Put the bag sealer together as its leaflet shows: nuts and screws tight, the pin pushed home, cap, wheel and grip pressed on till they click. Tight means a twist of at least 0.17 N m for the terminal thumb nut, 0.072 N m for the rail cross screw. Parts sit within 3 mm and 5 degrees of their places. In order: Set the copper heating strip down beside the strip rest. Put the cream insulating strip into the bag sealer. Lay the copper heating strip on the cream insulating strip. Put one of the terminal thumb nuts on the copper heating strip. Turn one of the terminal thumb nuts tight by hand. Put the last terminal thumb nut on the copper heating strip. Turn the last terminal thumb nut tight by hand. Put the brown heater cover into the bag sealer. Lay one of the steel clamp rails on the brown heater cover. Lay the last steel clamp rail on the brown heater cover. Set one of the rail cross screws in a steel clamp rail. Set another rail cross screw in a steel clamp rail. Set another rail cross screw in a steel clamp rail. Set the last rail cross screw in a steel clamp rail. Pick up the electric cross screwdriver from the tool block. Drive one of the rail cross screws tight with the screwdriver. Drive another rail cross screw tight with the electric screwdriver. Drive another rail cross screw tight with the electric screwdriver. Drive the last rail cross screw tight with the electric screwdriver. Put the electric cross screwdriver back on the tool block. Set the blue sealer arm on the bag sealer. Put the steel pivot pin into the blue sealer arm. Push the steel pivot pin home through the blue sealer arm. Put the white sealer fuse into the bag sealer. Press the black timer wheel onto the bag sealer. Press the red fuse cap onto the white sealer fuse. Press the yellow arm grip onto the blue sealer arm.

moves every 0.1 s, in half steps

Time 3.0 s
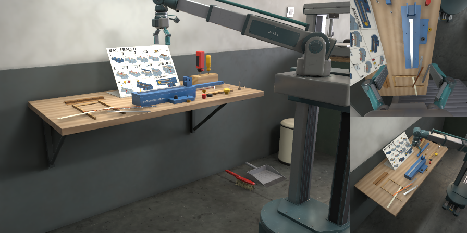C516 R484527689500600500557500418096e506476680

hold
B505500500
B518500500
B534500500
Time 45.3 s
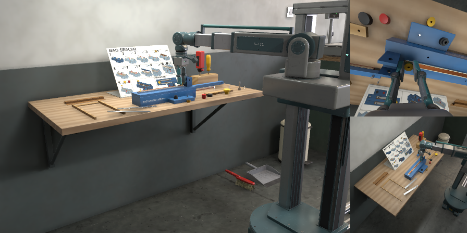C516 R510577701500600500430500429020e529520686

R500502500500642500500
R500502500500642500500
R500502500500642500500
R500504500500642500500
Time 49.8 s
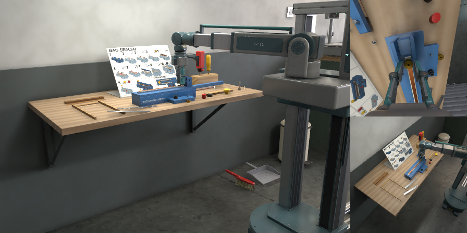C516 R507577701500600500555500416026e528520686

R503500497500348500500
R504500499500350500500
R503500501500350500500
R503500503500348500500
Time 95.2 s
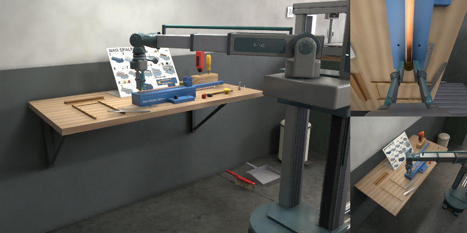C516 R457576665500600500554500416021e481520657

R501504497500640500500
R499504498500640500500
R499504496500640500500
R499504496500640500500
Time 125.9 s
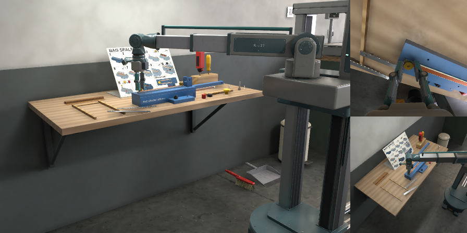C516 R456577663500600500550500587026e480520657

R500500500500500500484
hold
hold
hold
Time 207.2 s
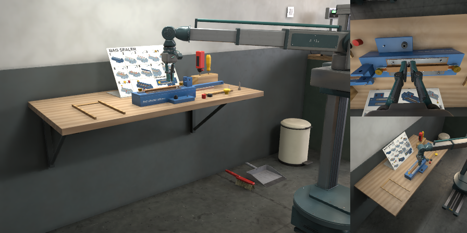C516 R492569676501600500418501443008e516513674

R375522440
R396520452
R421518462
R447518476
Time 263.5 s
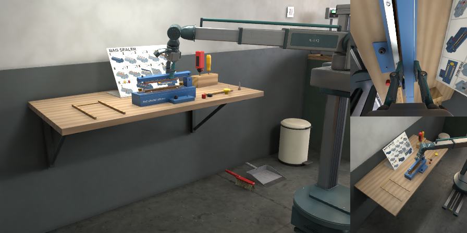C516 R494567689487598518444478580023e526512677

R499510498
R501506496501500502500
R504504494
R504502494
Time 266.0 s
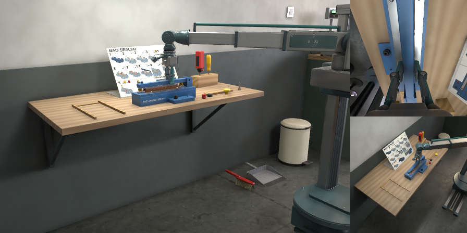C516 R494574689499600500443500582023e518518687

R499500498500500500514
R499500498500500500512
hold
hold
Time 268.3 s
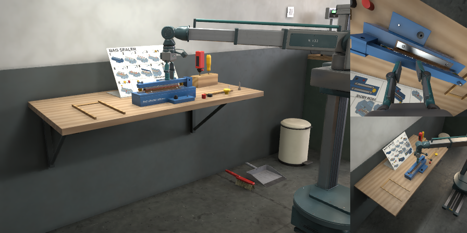C516 R494569691500600499459500409035e518513687

R504496501501364497500
R522478509502394493500
R546460522502428487500
R575460537505452479500
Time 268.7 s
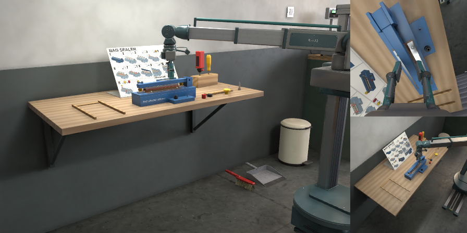C516 R496566692504600501521500402035e519510687

R593472548508462474500
R601488553511466471500
R606498554513466470500
R608502555515466469500
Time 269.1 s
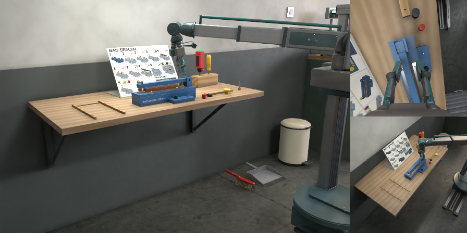C516 R511563699517598508541501409035e527508690

R608506555517466469500
R607512556517466471500
R607516556520466472500
R608520553520464474500
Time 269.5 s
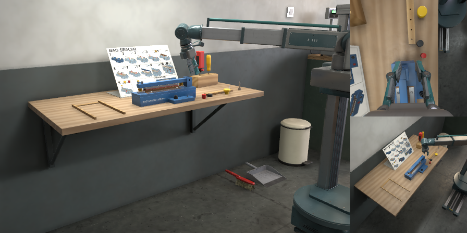C516 R529565708530593521557500418035e537513691

R610520553520464474500
R609524551523464475500
R607524551524466477500
R605526552526466478500
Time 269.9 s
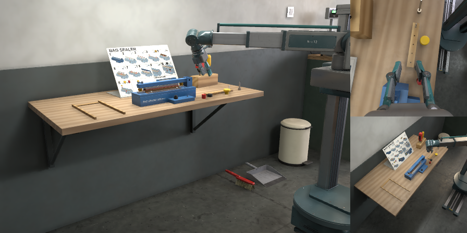C516 R546568717536585539573501431035e550520690

R603528553526466478500
R604530555527464480500
R604532555528464482500
R604532555528464484500
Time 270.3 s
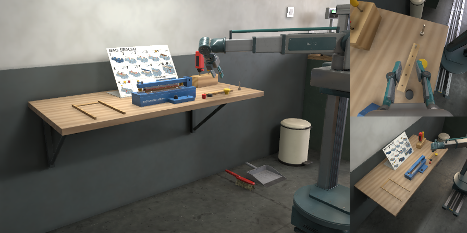C516 R563573725536574557585500447035e567529688

R604532555531466485500
R605532557531466487500
R604536555531466487500
R603540553530464489500
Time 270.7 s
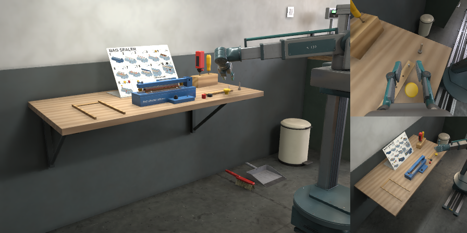C516 R579578734529560575593501464035e588540686

R598546548531466491500
R580546540525470493500
R561544528520478495500
R535536515
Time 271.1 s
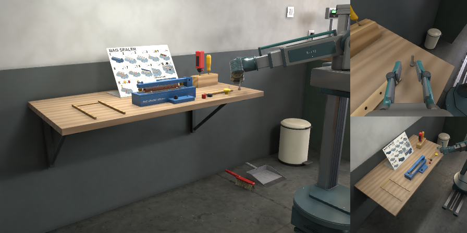C516 R593586741517547587598501480035e607552686

R517528507
hold
hold
hold
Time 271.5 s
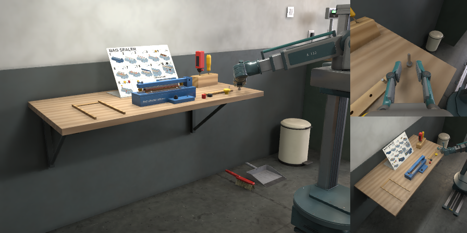C516 R595589742515545588598501483035e610556686

hold
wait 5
R501506504
R503512509
R505518515
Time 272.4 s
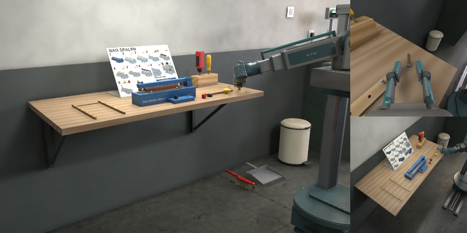C516 R595590743515545588598501483035e610556686

R505518520
R505518521
R504518524
R505518526
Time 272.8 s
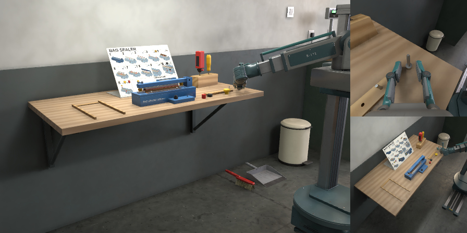C516 R596593746515545588598501483035e611559689

R505516526
R504512522
hold
R501502508
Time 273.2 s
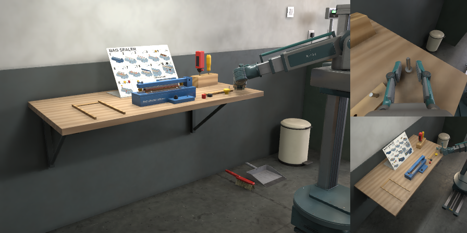C516 R597595750515545588598501482035e611561692

hold
R501500502
R500500500500500500472
hold
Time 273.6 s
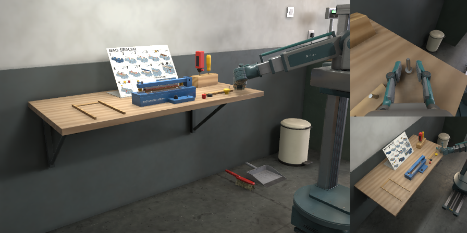C516 R597595750515545588598501483034e611561692

hold
hold
hold
hold
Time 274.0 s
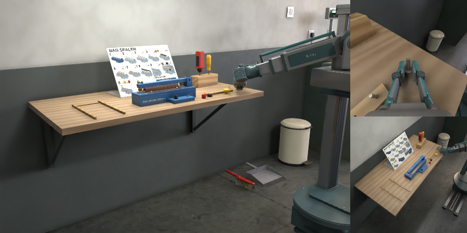C516 R597595750515545588598501483016e611561692

hold
hold
R499474496498498501500
R495446491496496501500
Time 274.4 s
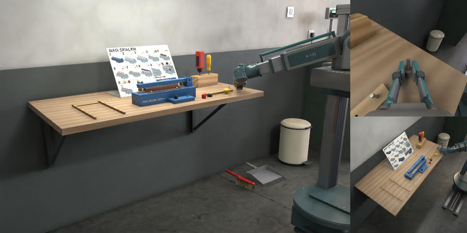C516 R597593750515546588599501483016e611560692

R489420474486492503500
R483412457473486503500
R474422443465482504500
R469436435459478504500
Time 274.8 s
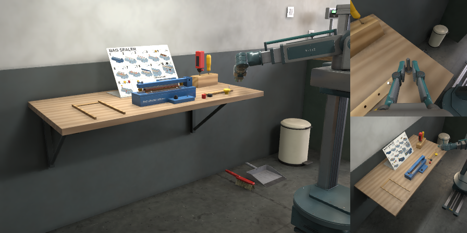C516 R594580743508558581599501490016e613545690

R464454434456478503500
R460464434456478501500
R456472435456478501500
R452478436455476499500
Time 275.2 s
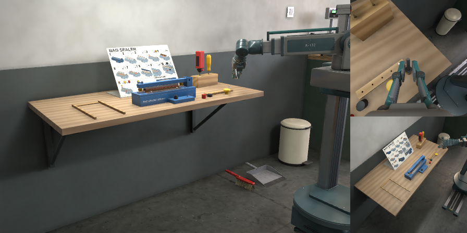C516 R587574732499576565600500502016e613531688

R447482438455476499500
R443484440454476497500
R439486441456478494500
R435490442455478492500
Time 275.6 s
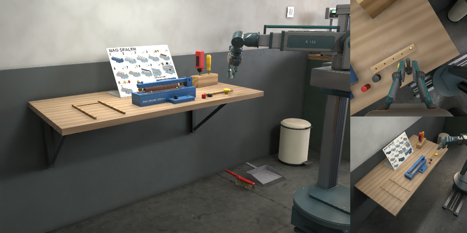C516 R579572723493588547599500513016e608522690

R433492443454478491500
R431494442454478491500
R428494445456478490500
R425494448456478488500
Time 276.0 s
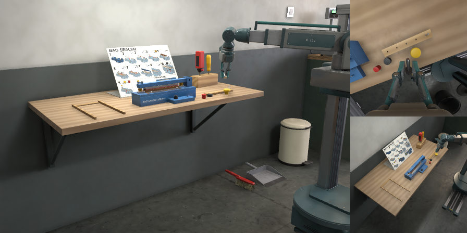C516 R567571713494598520596500527016e597517694

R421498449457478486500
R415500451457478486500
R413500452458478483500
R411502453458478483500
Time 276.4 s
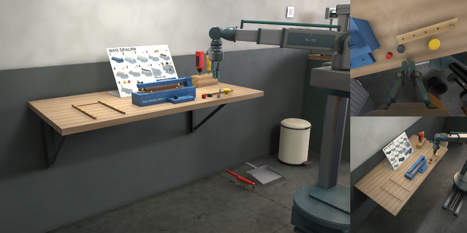C516 R554571704502600497592500538005e580515699

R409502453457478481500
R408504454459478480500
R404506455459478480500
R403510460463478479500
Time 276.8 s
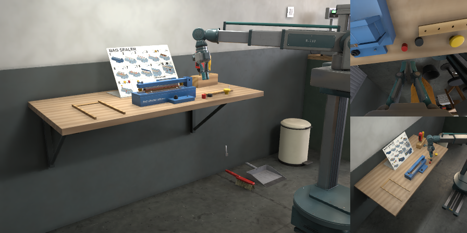C516 R539571697514596476587500549005e558517704

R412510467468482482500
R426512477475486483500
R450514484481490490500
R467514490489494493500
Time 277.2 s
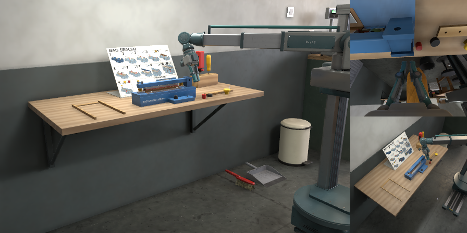C516 R528573693525590464583500556005e539521708

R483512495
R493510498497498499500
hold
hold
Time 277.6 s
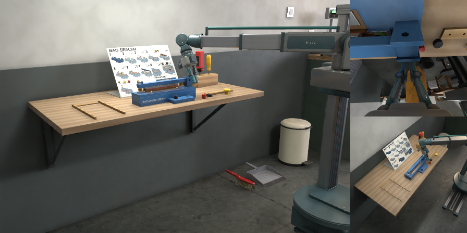C516 R526575693526589463582500557005e536524708

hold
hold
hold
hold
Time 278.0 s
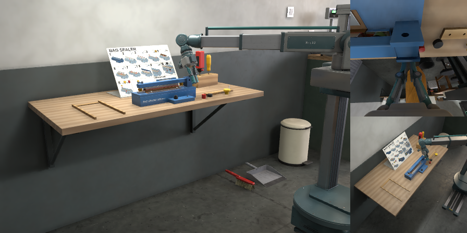C516 R526575693526589463582500557005e536524708

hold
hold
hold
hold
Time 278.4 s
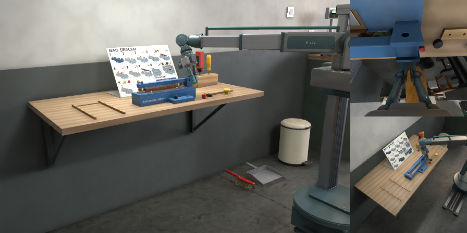C516 R526575693526589463582500557005e536524708

hold
hold
R501498497500502500531
R510488481505514502500
R525474464508528506500
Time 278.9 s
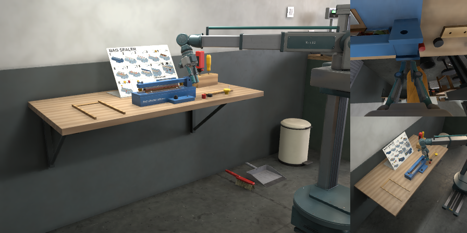C516 R527574692524590463584500554012e537523708

R541466447513540508500
R553462439515546507500
R562466436515548507500
R570470433515548507500
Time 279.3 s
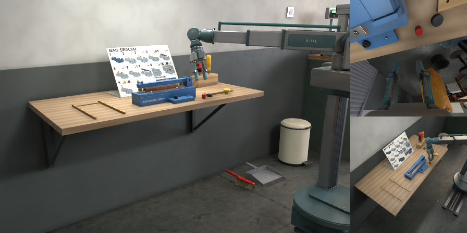C516 R535569682512594466595500532036e551517698

R575474431517548505500
R577476429517548505500
R579482428518548502500
R579486428517548500500
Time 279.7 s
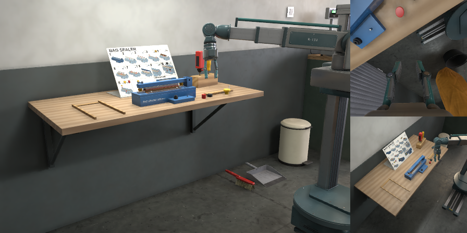C516 R547565671501597474600500506036e570512684

R579494430517548500500
R579502434516548498500
R578510439516548498500
R574514440518548496500
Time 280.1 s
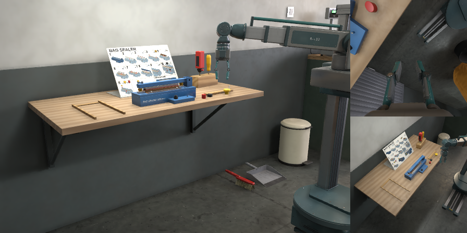C516 R560565661496599484598500479036e586511670

R569522444518548496500
R564528448517548494500
R560536454514548493500
R556542459514548493500
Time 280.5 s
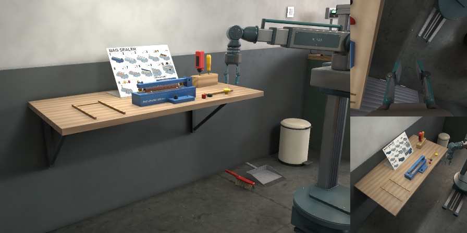C516 R570570652497600494589500454036e597514658

R551552465512548492500
R544558470510548492500
R539568472506550494500
R534578475503550497500
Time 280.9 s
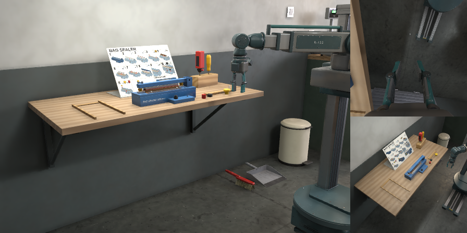C516 R577580648500600500573500432036e602521650

R528588477502552499500
R523596481500552500500
R517604488500552500500
R512612492500550500500
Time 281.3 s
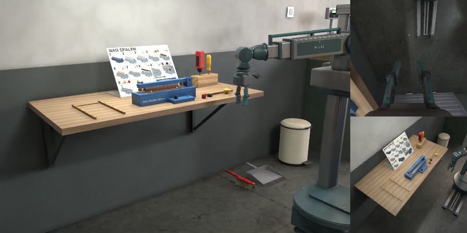C516 R581595645500600501550500414036e606533647

R507612495500546500500
R505608496500542500500
R501586497500534500500
R501564497500524500500
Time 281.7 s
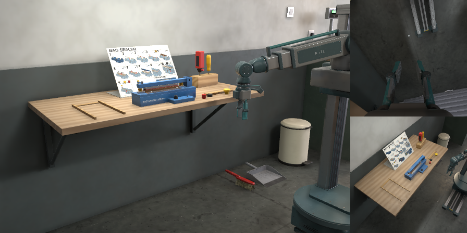C516 R582612644500600501530501405036e606548647

R500536500500514500500
hold
hold
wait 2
R500502500
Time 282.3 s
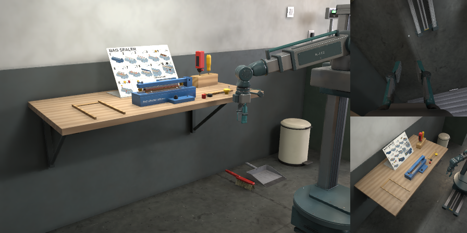C516 R582615645500600501526501403036e606551647

R500506500
R500514500e500514500
R500522500e500522500
R500530500e501532502
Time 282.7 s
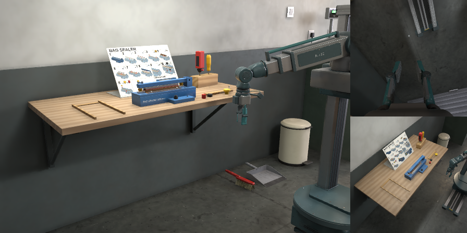C516 R582617645500600501526501403036e606553647

R500538500e502540499
R500546500e500546500
R500554500e500554500
R500564500e500562500
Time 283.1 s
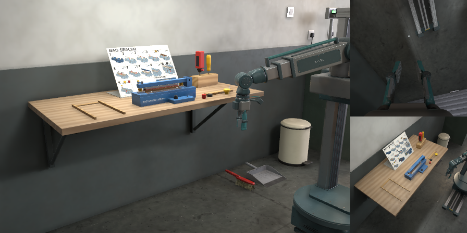C516 R582625645500600501526501403036e606560647

R500562500e500560500
R500554500e500554500
R500556500e500556500
R500558500e500558500
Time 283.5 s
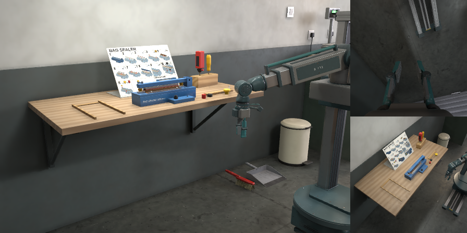C516 R582635645500600501526501403036e606569647

R500560500e500560500
R500558500e500558500
R500554500e502556499
R500554500e502556499
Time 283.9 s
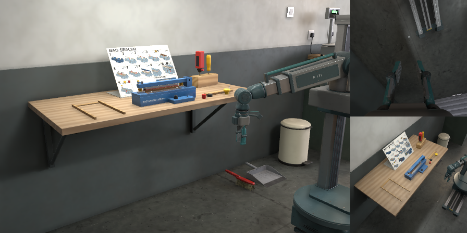C516 R582644645500600501526501403036e606579647

R500556500e500556500
R500556500e500556500
R500556500e500556500
R500556500e501556502
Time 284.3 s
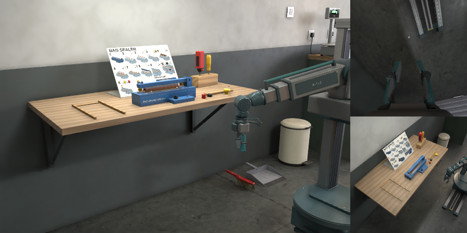C516 R582653645500600501526501403036e606588647

R500550500e500550500
R500548500e502550499
R500552500e500552500
R500552500e500552500
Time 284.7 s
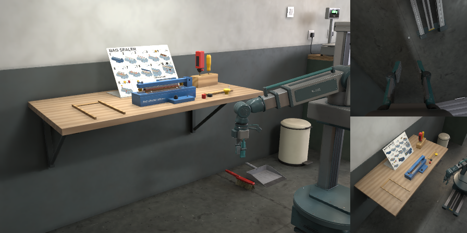C516 R582661645500600501526501403036e606596647

R500552500e500552500
R500552500e500552500
R500554500e501554502
R500548500e500548500
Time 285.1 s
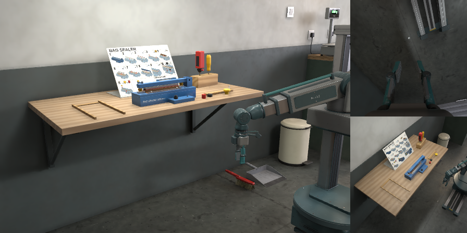C516 R582670645500600501526501403036e606604647

R500546500e500546500
R500544500e500544500
R500544500e502546499
R500546500e500546500
